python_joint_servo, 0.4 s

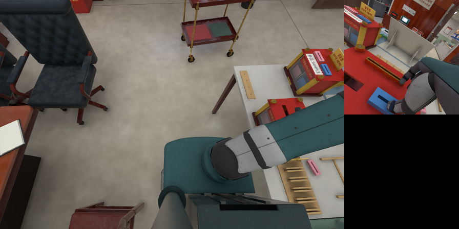R joints 72 34 129 -28 18, 240 -474 1018, 22 -10 -97, 7 -99 11, 28, tips 16 16 124, 15 76 125, 7 43 74. Torso joints 788. Base. Head 0 66. Camera -2 175 1716, 41 0 -91, 0 -100 0
arm.servo_j([1.256, 0.596, 2.247, -0.487, 0.309])
arm.gripper.move(0.028)
arm.move_thumb(0.016, 0.016, 0.124)
arm.move_index(0.015, 0.076, 0.125)
arm.move_middle(0.007, 0.043, 0.074)
torso.move(0.788)
base.move(0.000, 0.000, 0.000)
head.move(-0.001, 1.151)

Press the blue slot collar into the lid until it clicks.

arm.servo_j([1.263, 0.576, 2.250, -0.476, 0.300])
arm.gripper.move(0.031)
arm.move_thumb(0.015, 0.014, 0.124)
arm.move_index(0.015, 0.079, 0.125)
